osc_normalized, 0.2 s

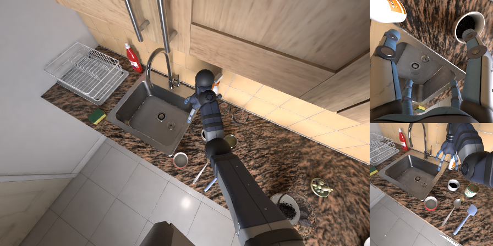R 369 -347 328, 0 0 -100, 0 100 0, 150, tips 0 -86 147, 86 0 147, 0 86 147, -86 0 147. Base. Camera 234 -45 953, 22 -29 -93, -80 -60 0

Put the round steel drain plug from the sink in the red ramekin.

[0.000, 0.000, 0.000, 0.000, 0.000, 0.000, -1.00, 0.000, 0.000, 0.000, 0.000, 0.000, 0.000, 0.000, 0.000, 0.000, 0.000, 0.000, 0.000, 0.284, 0.193, -0.120]
